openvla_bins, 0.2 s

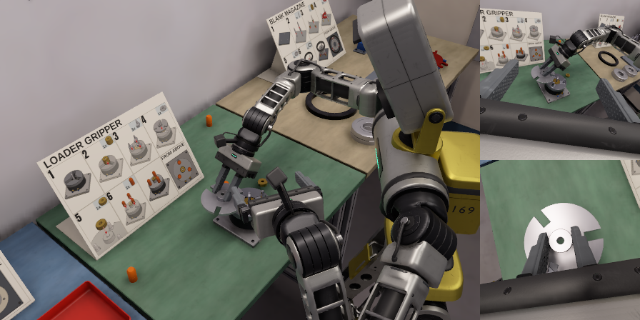R -46 86 1202, -42 89 19, -71 -45 54, 31. L 51 47 822, -24 -36 90, 96 -22 17, 110. Base. Camera 990, -1 -76 -64

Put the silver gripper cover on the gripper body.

156 114 137 128 121 123 49 128 128 128 128 128 128 255 128 128 128
